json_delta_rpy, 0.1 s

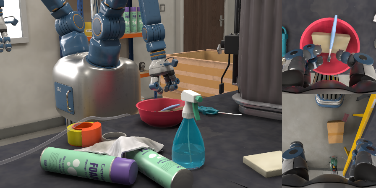R 447 8 302, 0 0 -100, 0 100 0, 115, tips 0 -72 116, 15 70 117, -15 70 117. L 4 504 133, -3 25 -97, 99 12 0, 28, tips 0 26 108, 16 -24 109, -15 -25 109. Camera 909 1520 429, -60 -77 -22, -79 62 -2

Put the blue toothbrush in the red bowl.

{"left": {"position": {"x": -0.4, "y": 1.4, "z": 4.3}}}
